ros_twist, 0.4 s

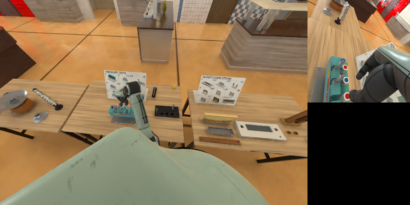R 161 560 254, 0 3 -100, -28 96 3, 16, tips 20 31 148, 21 81 150, 8 52 84, -13 49 77. Base. Head 53 55. Camera 74 58 902, 34 46 -82, 80 -60 0

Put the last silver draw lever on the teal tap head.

twist: {linear: {x: 0.092, y: -0.039, z: 0.000}, angular: {x: 0.00, y: 0.01, z: -0.72}}
gripper: {position: 0.017}
thumb: {thumb_x: 0.000, thumb_y: 0.000, thumb_z: 0.000}
index: {index_x: 0.000, index_y: 0.000, index_z: 0.000}
middle: {middle_x: 0.000, middle_y: 0.000, middle_z: 0.007}
ring: {ring_x: 0.000, ring_y: 0.000, ring_z: 0.000}
cmd_vel: {linear: {x: 0.000, y: 0.000}, angular: {z: 0.000}}
head: {pan: 0.00, tilt: 0.00}
